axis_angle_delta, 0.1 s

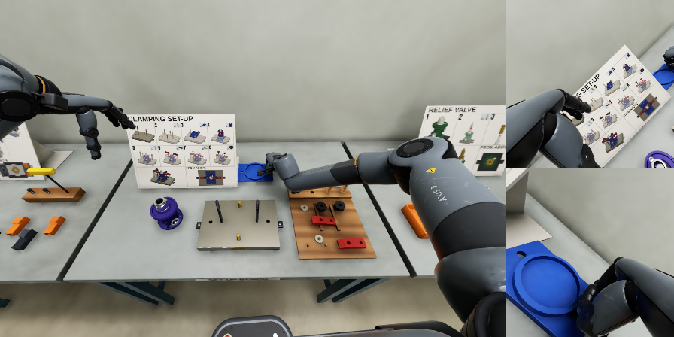R 694 -121 8, 18 1 -98, 98 5 18, 0, tips 35 50 87, 23 44 123, 6 44 75, -13 40 67. L 520 318 346, 0 0 -100, -98 22 0, 96, tips 17 13 122, 29 -106 123, 6 -107 125, -18 -107 121. Base. Head -4 47. Camera 128 -5 631, 68 -4 -73, -6 -100 0

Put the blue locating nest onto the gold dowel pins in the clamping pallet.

right position: -0.9 0.6 -0.4; rotation: -0.02 0.85 0.52 0.5; thumb: -0.9 -0.4 -0.6; index: 0.3 2.9 0.6; middle: 0.0 -0.1 0.0; ring: 0.0 -0.1 0.1
left position: 0.1 0.0 -0.1; thumb: 0.0 0.0 0.0; index: 0.0 0.0 0.0; middle: 0.0 0.0 0.0
base: 0.0 0.0 0.0
head: -0.1 0.0
